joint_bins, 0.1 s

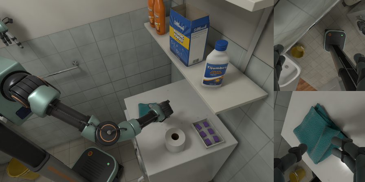R joints 0 54 63 93 -68 70, 454 -530 100, 36 45 -82, -15 -84 -52, 44, tips 0 -31 145, 12 30 147, -12 30 146. L joints 18 142 129 -37 77 -66, 314 325 548, 0 0 -100, 0 -100 0, 126, tips 0 75 145, 12 -74 147, -12 -74 147. Torso joints 884. Camera -61 -830 954, 54 42 -73, 47 -87 -16

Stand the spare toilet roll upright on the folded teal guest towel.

122 128 129 135 139 148 91 128 128 128 128 128 128 128 128 128 128 128 128 128 128 128 255 128 128 128 128 128 128 128 128 128 128
